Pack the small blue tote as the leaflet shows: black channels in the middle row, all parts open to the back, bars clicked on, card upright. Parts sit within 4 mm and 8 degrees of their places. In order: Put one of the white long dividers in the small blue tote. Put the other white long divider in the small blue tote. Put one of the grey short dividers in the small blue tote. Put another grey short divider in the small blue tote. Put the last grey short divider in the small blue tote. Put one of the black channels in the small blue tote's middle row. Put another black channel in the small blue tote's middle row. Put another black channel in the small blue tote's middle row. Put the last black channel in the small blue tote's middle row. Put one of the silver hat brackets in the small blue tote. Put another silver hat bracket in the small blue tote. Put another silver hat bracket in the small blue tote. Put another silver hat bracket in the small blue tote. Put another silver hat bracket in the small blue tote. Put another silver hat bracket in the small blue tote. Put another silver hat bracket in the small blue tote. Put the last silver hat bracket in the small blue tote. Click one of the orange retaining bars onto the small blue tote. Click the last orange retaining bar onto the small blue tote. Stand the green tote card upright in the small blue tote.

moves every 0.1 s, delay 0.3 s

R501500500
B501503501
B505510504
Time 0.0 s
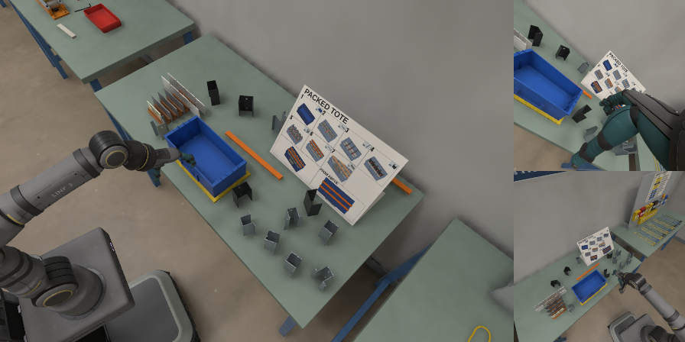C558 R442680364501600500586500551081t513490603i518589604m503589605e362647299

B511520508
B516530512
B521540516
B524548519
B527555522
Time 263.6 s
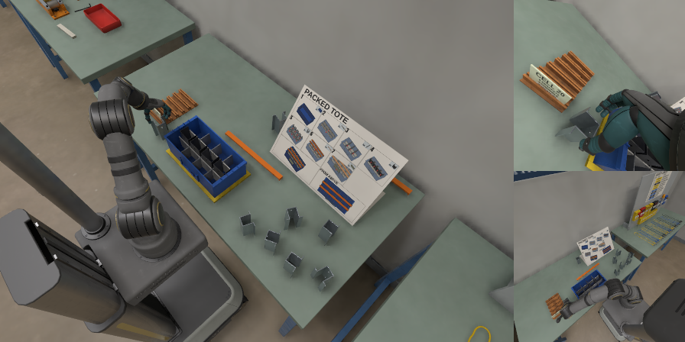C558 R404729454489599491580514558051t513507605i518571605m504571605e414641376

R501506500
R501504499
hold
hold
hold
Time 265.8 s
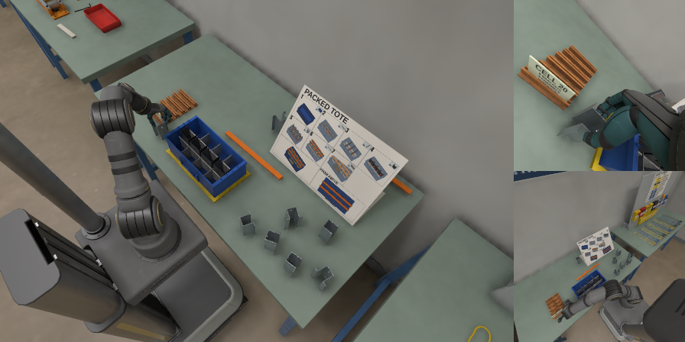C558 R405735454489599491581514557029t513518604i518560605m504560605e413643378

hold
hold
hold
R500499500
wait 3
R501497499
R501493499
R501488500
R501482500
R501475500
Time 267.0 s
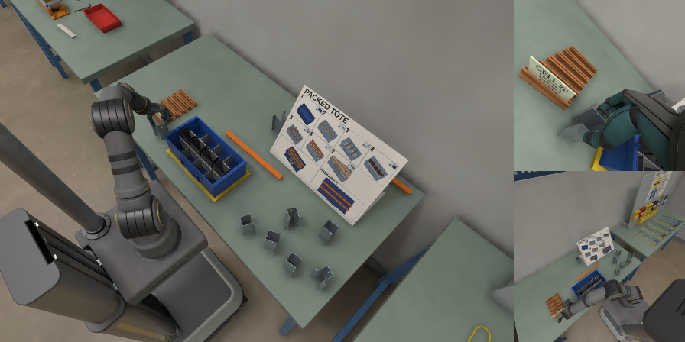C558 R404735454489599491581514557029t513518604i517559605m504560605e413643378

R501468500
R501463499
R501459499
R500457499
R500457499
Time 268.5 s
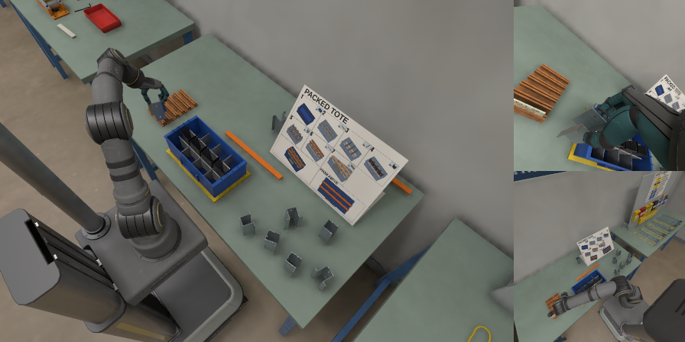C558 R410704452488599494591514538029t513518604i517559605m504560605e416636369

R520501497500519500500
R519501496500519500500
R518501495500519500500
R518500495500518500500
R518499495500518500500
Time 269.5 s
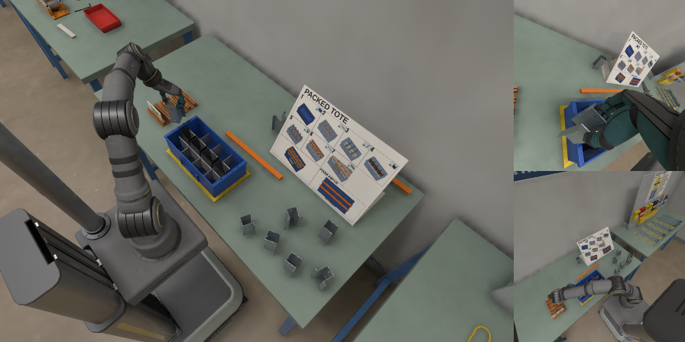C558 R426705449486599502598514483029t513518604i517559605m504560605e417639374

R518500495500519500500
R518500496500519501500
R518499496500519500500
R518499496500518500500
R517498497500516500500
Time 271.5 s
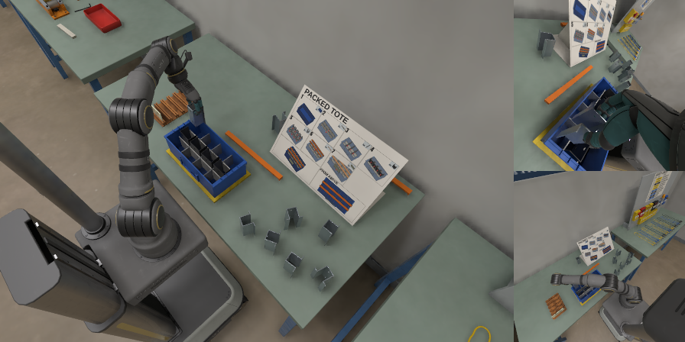C558 R444705446490599510566514426029t513518604i517559605m504560605e423645381

R499511499
R501511499
R501512499
R501513499
R500513499500500500500
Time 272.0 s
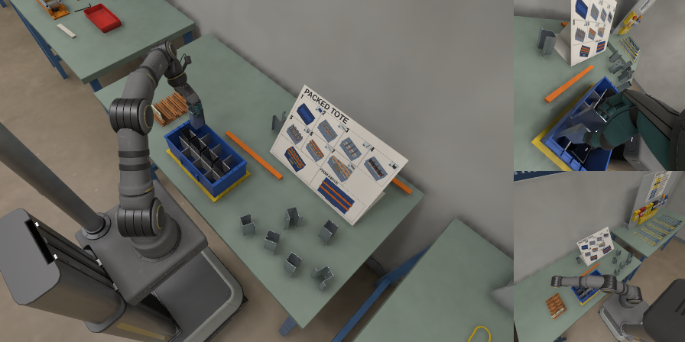C558 R443710446492599508567511427029t513518604i517559605m504560605e422646382

R501511499
R501509500
R502506500
R502504499
hold
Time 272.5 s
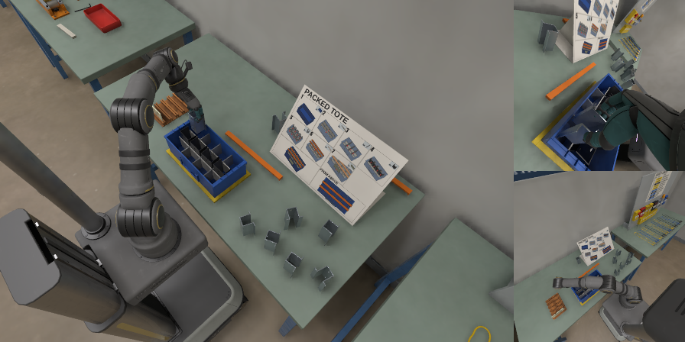C558 R443715446492599508567511427029t513518604i517559605m504560605e422647383

hold
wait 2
R500501500t500519495m500492497
R500503500
R500504500
R500504500
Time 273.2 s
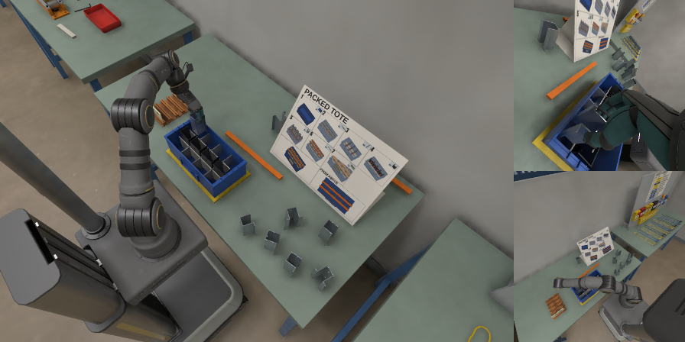C558 R443717446492599508567511427029t513518604i517559605m504560605e422647383

R500504500
R500505500
R500505500
R500505499
R501505499
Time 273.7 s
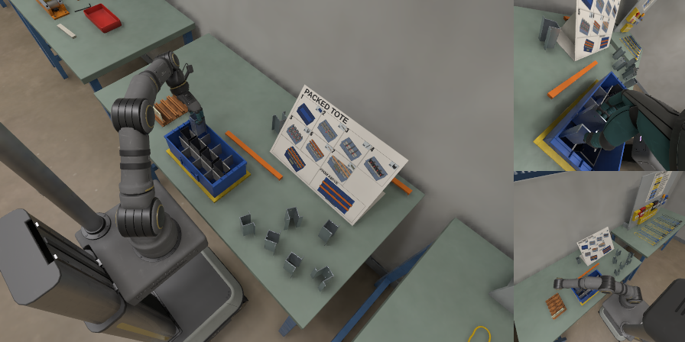C558 R443719446492599508567511427029t512518604i517559605m504560605e422648384

R501505499t502519495i500487496
R501505499
R500505499
R500505499
R500505499
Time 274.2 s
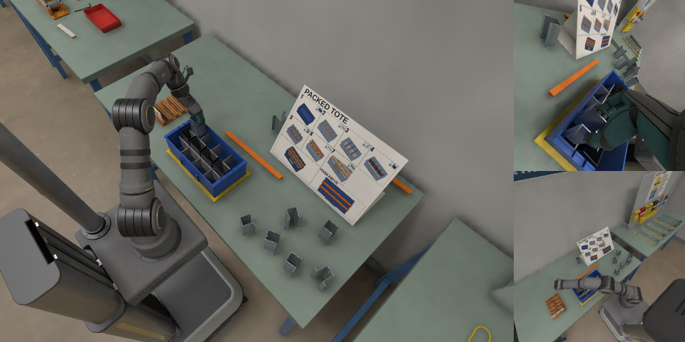C558 R443722446492599508567511427029t512518604i517559605m504560605e422649385

R501505500
R501505500
R501505500
R501505499
R501505498
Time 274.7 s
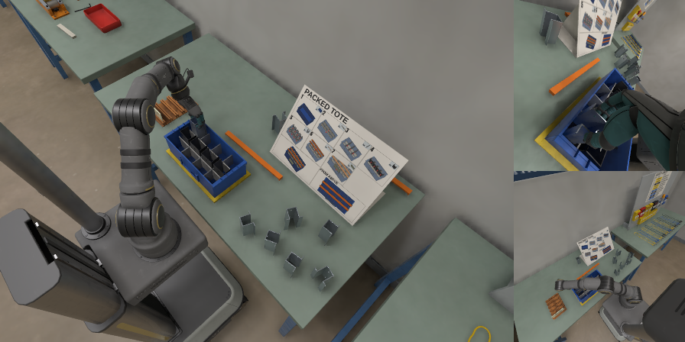C558 R443724446492599508567511427029t512517604i518559605m504559605e422650385

R501505498
R501505499
R501505499
R501505499
R501505499
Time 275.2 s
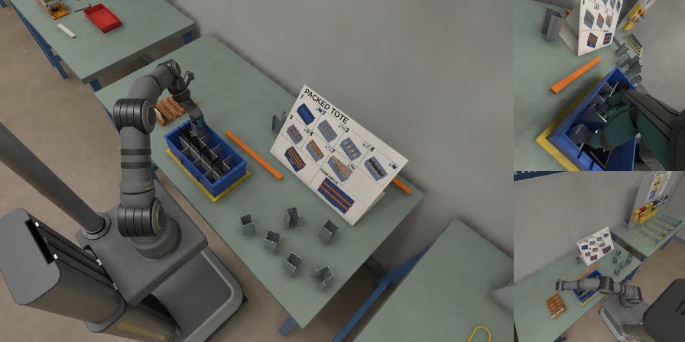C558 R443727446492599508567511427029t512517604i518559605m504559605e422650386

R501505499
R501505499
R501505499
R501505499
R500505500
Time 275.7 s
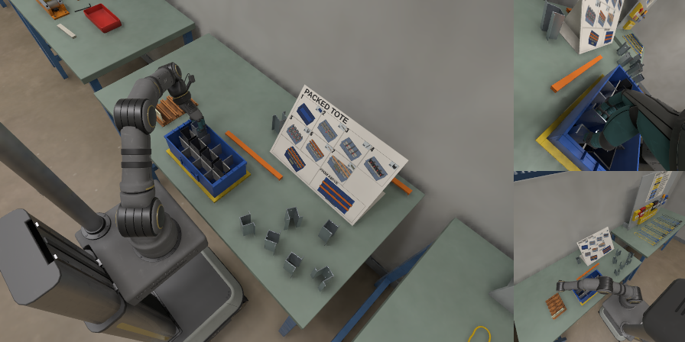C558 R443730446492599508567511427029t512517604i518559605m504559605e422651387

R500504500
R500504500
R500504500t503519496
hold
hold
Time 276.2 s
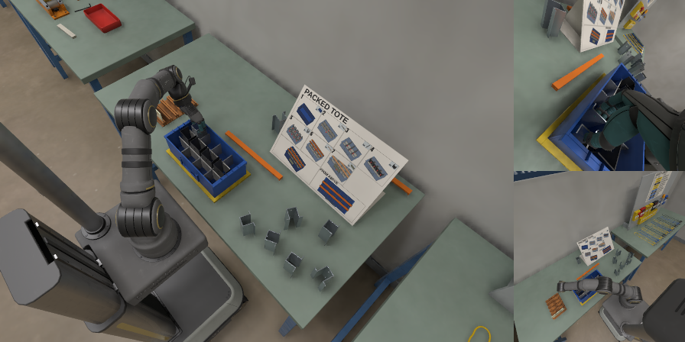C558 R443732446492599508567511427029t512517604i518559605m504559605e422652387

R501499499
hold
hold
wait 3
Rt501513497i500492498m500496498
Rt500503500i500498500m500499500
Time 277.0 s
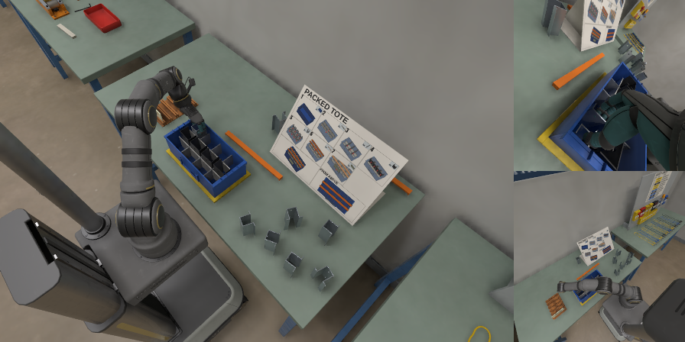C558 R442734446492599508567511427029t513517605i518558605m504559605e421652388

Rt500499500i500501500m500501500
Rt500499500i500501500m500501500
Rt500498500i500502500m500502500
Ri500502500m500502500
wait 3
Rt501499500
hold
Rt501498500
hold
hold
R501499500
R501497499t500498499
R501494499
R502491499
R502489499t500498500
R501487499t500501501
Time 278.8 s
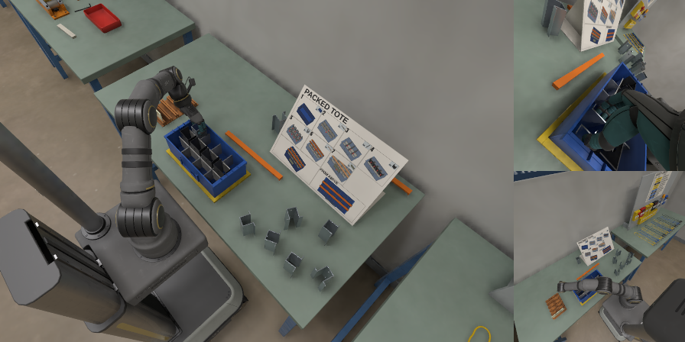C558 R443733446492599508567511427035t513514605i518562605m504562605e422652388

R501486499t500502501m500501500
R501486500t500503500i500501500
R501490500
hold
hold
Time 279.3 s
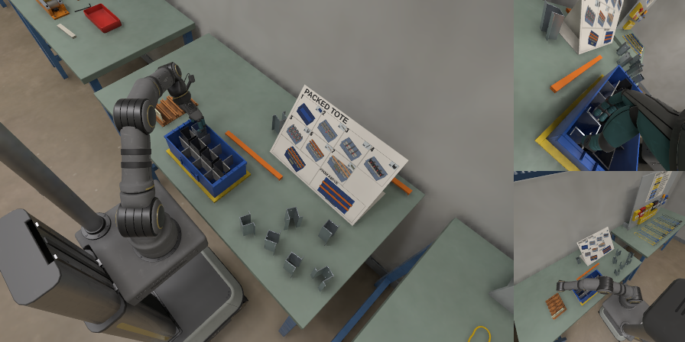C558 R443729446492599508567511427037t513512604i518562605m504562605e422650386

hold
R501497499t499497500i500503500m500503500
R501494499t499492500i500509500m500509500
R501488499m500508500
R502484497
R504482492500501500500
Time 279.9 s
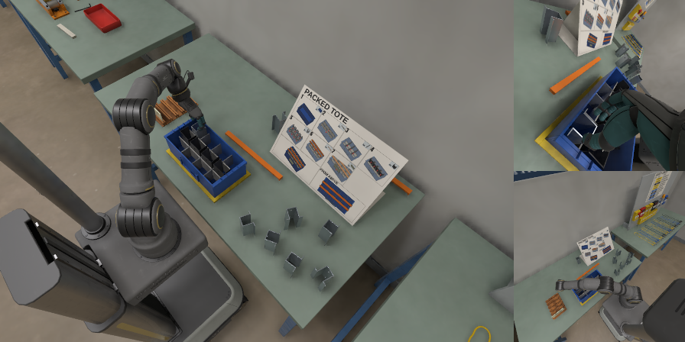C558 R443726446492599508567511427036t513515604i518563605m503564605e422650386

R508484485500502500500
R512490474500503500500
R516495465500504500500
R519499461500505500500
R521500460501505501500
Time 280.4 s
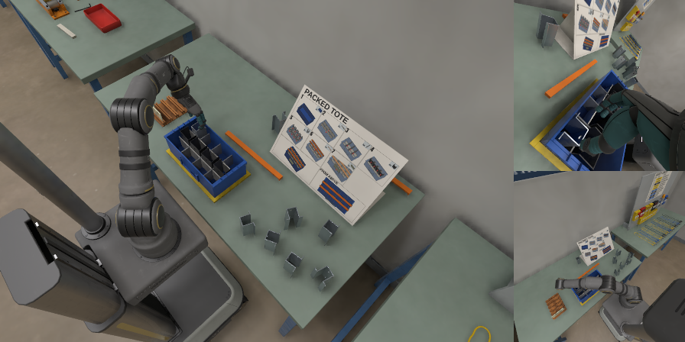C558 R444720444492599508567511426052t512507604i518572605m503571605e422646383

R521500461500505501500
R522499460500505501500
R521499459500505500500
R520499459500505500500
R520499459500505500500
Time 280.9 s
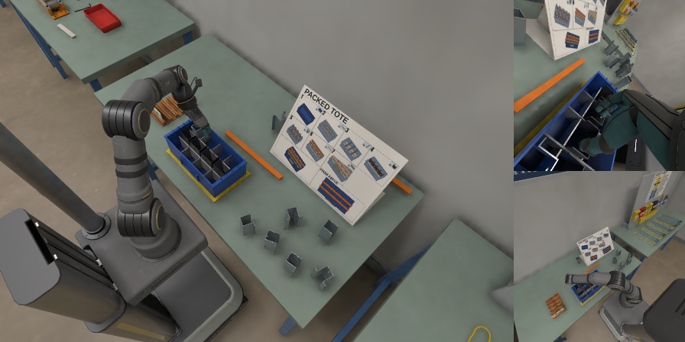C558 R451719428492599510561513422052t512507604i518572605m503571605e424637371

R520499459500505500500
R521500460500505501500
R522499461500505501500
R521499461500505500500
R521499461500505500500
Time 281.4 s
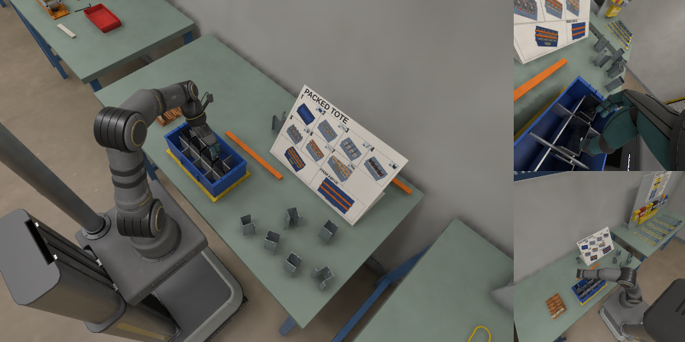C558 R460719410493599511555513418052t512507604i518572605m503571605e425631359

R520500461501505500500
R520500460500505501500
R521500460500505500500
R521499460500505500500
R521500461500505500500
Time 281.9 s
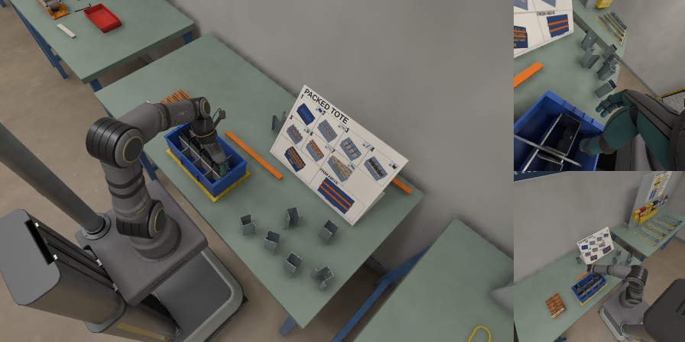C558 R468719394493599512549514414052t512507604i518572605m503571605e426628348

R521500461500505500500
R522501461500505500500
R523501462501505500500
R524501462500505501500
R524501461500505501500
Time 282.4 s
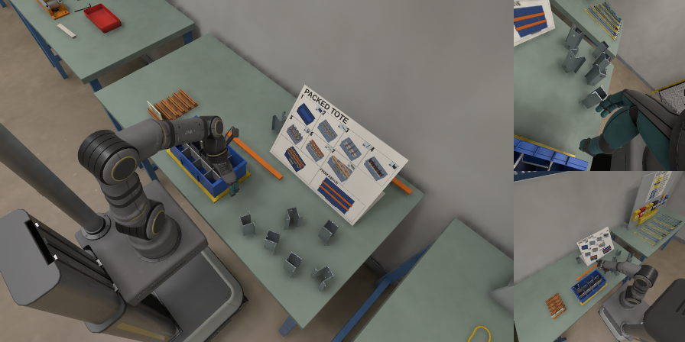C558 R478719375493599514542516411052t512507604i518572605m503571605e426627338

R522501461500505500500
R518503463500505500500
R513508472
R508514483500502500500
R504518493
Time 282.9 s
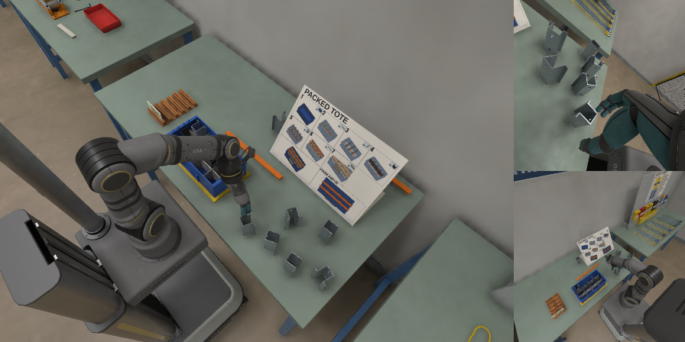C558 R487719358493599516535517408052t512507604i518572605m503571605e426627334

R502518499
R501514501
R500509501
hold
R500502500
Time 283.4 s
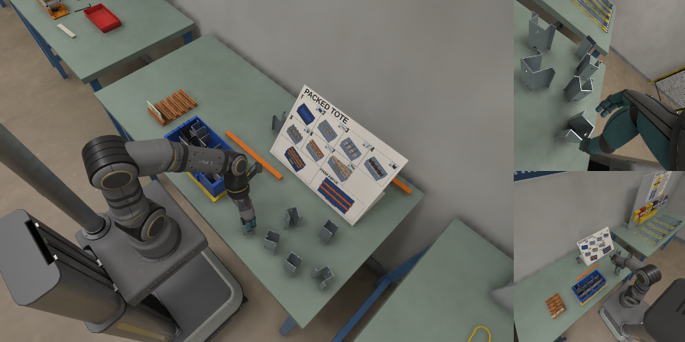C558 R491725350494599516532517407052t512507604i518572605m503571605e428627336

hold
R501500500
hold
hold
R500501501
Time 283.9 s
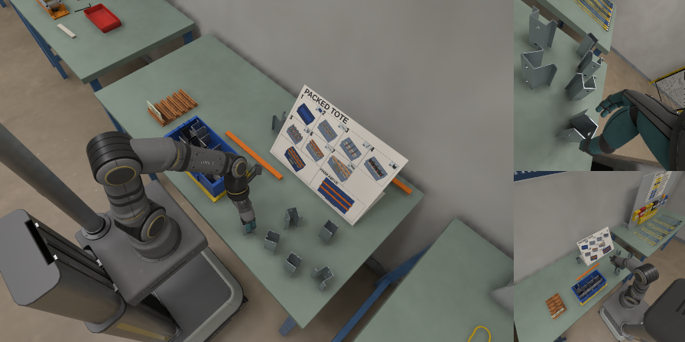C558 R491728350494599516532517407052t512507604i518572605m503571605e429627338

R500503501
R499507501
R499509500
R499512500
R500512500
R500512500
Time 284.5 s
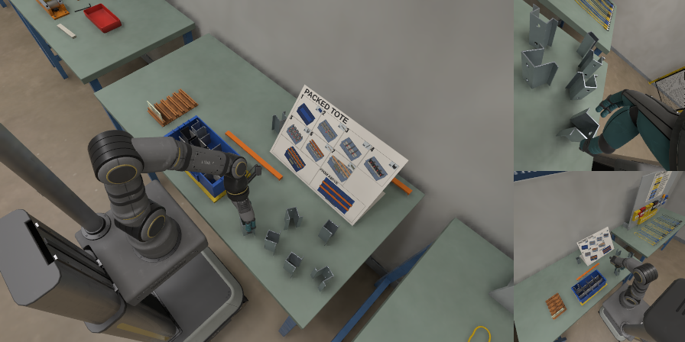C558 R490729350494599516532517407052t512507604i518572605m503571605e429627339

R500510500
R500507500500499500500
R500504500
hold
hold
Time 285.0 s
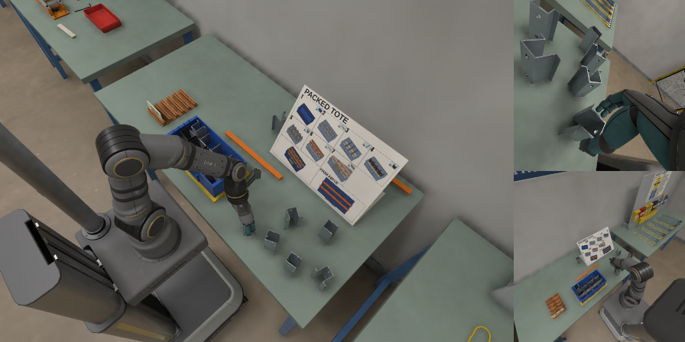C558 R490734350494599516532517407052t512507604i518572605m503571605e431628343

hold
Rt500504500i500497500m500497500
Rt500506500i500495500m500495500
Ri500495500
Rt500505500i500495500m500495500
Rt500504500i500495500m500495500
Rt500504500i500495500m500495500
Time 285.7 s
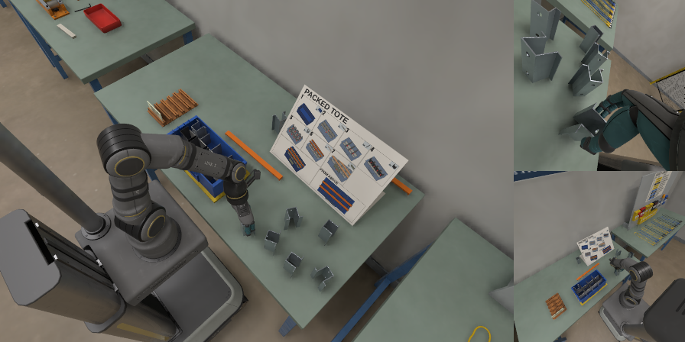C558 R490735350494599516533517407045t512511604i518568605m503568605e432628344

Rt500504500i500495500m500495500
Rt500504500i500495500m500495500
Rt500499500i500495500m500495500
Rt500504499i500498499m500499499
Rt501512498i499494499m500498499
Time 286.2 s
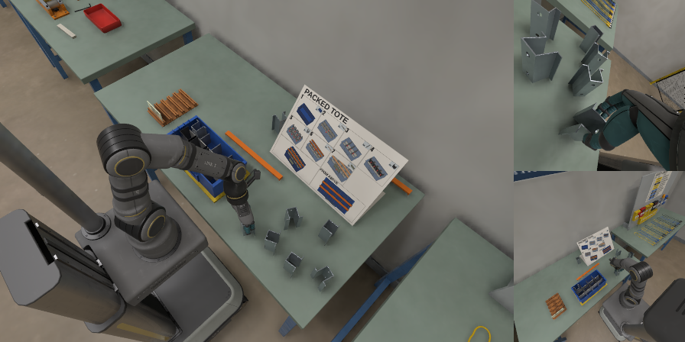C558 R490735350494599516533517407032t512516604i518561605m504561605e432628344

Rt502520495i499491497m500497498
Rt502520495i499490497m500495498
R501500500i500488497m500493498
Ri500487497
hold
hold
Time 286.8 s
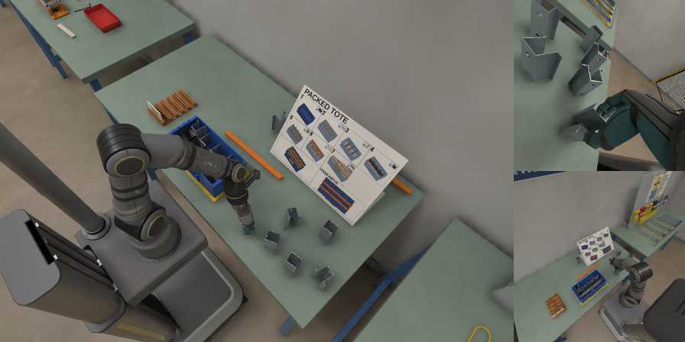C558 R490735351494599516533517407030t513518604i517560605m503561605e432628344

R501497500
R501494500
R501488500
R501482499
R502475499
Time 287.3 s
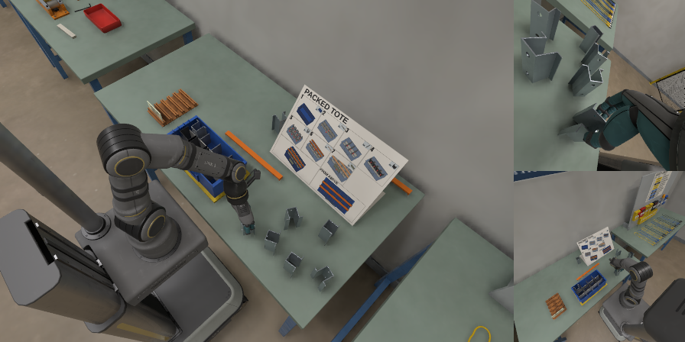C558 R490734351494599516532517407029t513518604i518560605m503560605e432628344

R502469499
R502462499
R501457499
R501455500
R500457502500500500500
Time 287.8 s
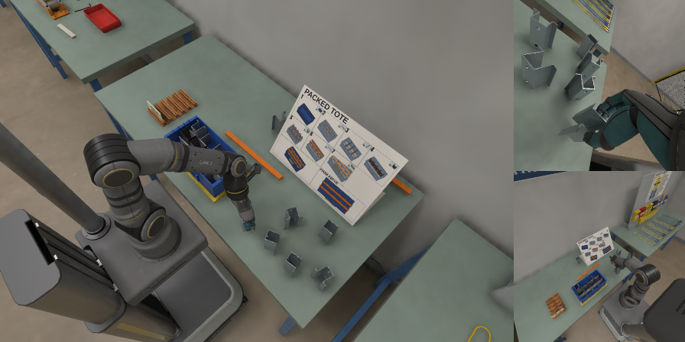C558 R490725350494599516533517407029t513518604i518560605m503560605e428627337

R497462505e491503480
R493467509500499500500e494503483
R487478517500497500500
R481489524499496500500
R477497531499495500500t500518496
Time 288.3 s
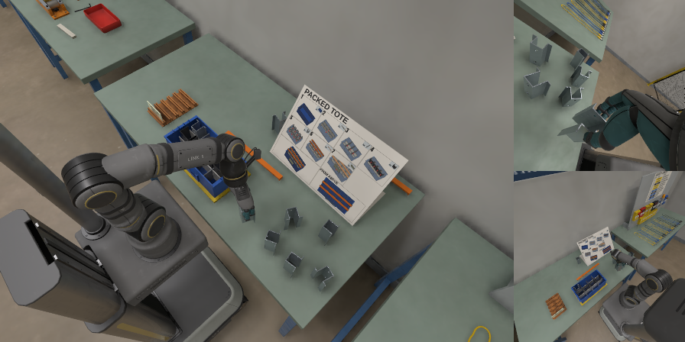C558 R490706351494599516533517407029t513518604i518560605m503560605e421627326

R475501533499495500500
R474501534500495501500
R474500533500495501500
R474498534500495501500
R474498535500495500500
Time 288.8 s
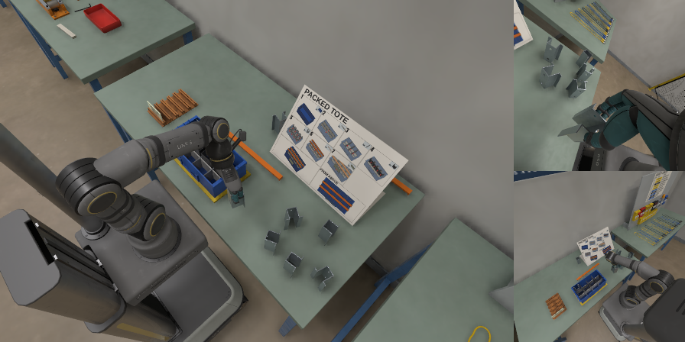C558 R481702363494599515539516409029t512518604i518560605m503560605e420628323

R474498534500495500500
R473500533500495500500
R473500533500495500500
R473501533500495500500t503519495
R473500534500495500500
